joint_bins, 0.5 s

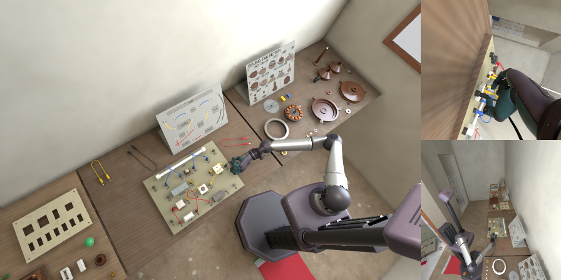R joints 38 106 70 105 -38 30 -156, 412 327 58, 41 80 -44, -89 46 0, 10, tips 17 29 106, 17 65 108, 6 43 74, -10 41 65, -22 39 58. Torso joints 732. Base. Camera 106 670 1323, 35 -21 -91, -31 -95 9

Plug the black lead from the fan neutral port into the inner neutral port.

150 119 127 147 129 133 129 28 128 128 128 128 128 128 128 128 128 128 127 129 129 128 129 128 128 128 128
